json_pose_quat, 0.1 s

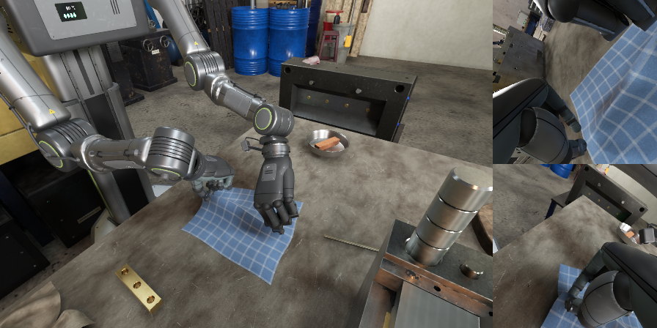R 587 -84 54, -7 -1 -100, -7 100 0, 0, tips 19 49 146, 20 65 148, 8 53 75, -12 51 67, -26 50 61. L 790 -51 40, 41 7 -91, -16 99 0, 3, tips 17 -40 148, 19 -70 149, 7 -52 89, -12 -48 79, -25 -47 70. Camera 951 -414 515, -47 65 -60, 82 57 -2
{"right": {"position": [0.587, -0.084, 0.054], "rotation": [0.036, 0.034, -0.999, 0.002], "gripper": 0.000, "thumb": [0.019, 0.049, 0.146], "index": [0.020, 0.065, 0.148], "middle": [0.008, 0.053, 0.075], "ring": [-0.012, 0.051, 0.067], "little": [-0.026, 0.050, 0.061]}, "left": {"position": [0.790, -0.051, 0.040], "rotation": [0.213, -0.078, 0.974, 0.017], "gripper": 0.003, "thumb": [0.017, -0.040, 0.148], "index": [0.019, -0.070, 0.149], "middle": [0.007, -0.052, 0.089], "ring": [-0.012, -0.048, 0.079], "little": [-0.025, -0.047, 0.070]}}

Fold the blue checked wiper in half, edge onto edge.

{"right": {"rotation": [0.036, 0.034, -0.999, 0.003], "thumb": [0.024, 0.084, 0.127], "index": [0.027, 0.030, 0.128], "middle": [0.008, 0.053, 0.074], "ring": [-0.012, 0.052, 0.066], "little": [-0.026, 0.050, 0.060]}, "left": {"position": [0.789, -0.050, 0.031], "rotation": [0.208, -0.082, 0.975, 0.017], "gripper": 0.006, "thumb": [0.018, -0.037, 0.148], "index": [0.018, -0.074, 0.149], "little": [-0.025, -0.046, 0.071]}}
